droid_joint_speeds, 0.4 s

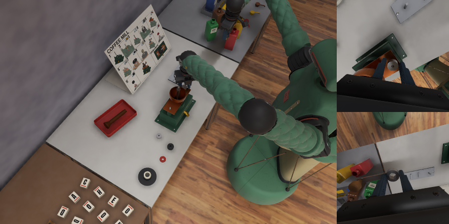R joints 116 67 -84 130 -62 106 -91, 509 -304 242, 0 0 -100, 38 93 0, 34. L joints 139 18 -132 108 133 -61 171, 687 1 143, 0 0 -100, -94 -35 0, 36. Torso joints 480. Camera 691 897 1384, 4 -51 -86, -99 -15 4

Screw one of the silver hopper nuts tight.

[0.00, 0.00, 0.00, 0.00, -0.01, 0.00, 0.00, 1.00, 0.02, -0.02, -0.04, 0.00, 0.03, 0.02, 0.04, 0.67, 0.004]
